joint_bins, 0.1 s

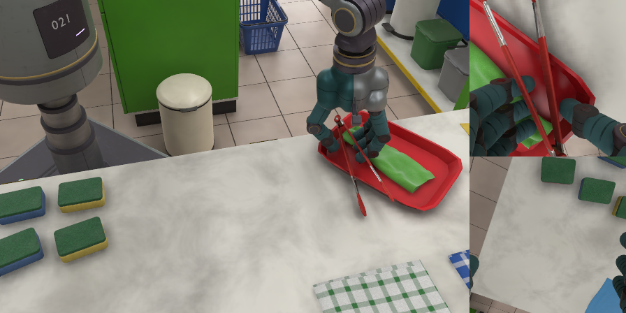R joints 43 26 3 97 -23 46 -96, 523 -663 277, 0 0 -100, 34 94 0, 202, tips 0 -119 232, 37 116 235, 0 116 235, -37 116 235. L joints -4 82 -9 46 -20 49 41, 927 134 40, 10 6 -99, -89 -44 -12, 35, tips 0 31 231, 37 -31 234, 0 -31 234, -37 -30 234. Torso joints 237. Camera 1102 -657 797, -37 58 -72, 85 53 0

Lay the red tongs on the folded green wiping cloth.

128 128 128 128 128 128 128 255 128 128 128 128 128 128 128 128 128 128 128 128 128 128 127 128 129 128 133 64 128 129 128 128 128 128 128 128 128 128 128 128 128
